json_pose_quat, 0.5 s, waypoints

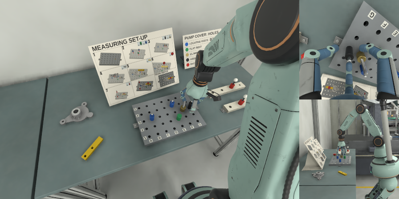R 382 -133 56, 1 0 -100, -1 100 0, 57, tips 0 -37 146, 31 18 146, -32 18 147. Base. Head -18 52. Camera 45 187 624, 59 -19 -79, -31 -95 0
{"arm": {"position": [0.382, -0.133, 0.056], "rotation": [0.004, -0.006, 1.000, 0.001], "gripper": 0.057, "thumb": [0.000, -0.037, 0.146], "index": [0.031, 0.018, 0.146], "middle": [-0.032, 0.018, 0.147]}, "base": [0.000, 0.000, 0.000], "head": [-0.311, 0.907]}

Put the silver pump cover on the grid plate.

{"arm": {"position": [0.390, -0.102, 0.122], "rotation": [0.027, 0.004, 1.000, -0.005], "thumb": [0.000, -0.036, 0.146], "index": [0.032, 0.018, 0.146], "middle": [-0.032, 0.019, 0.147]}, "head": [-0.308, 0.907]}
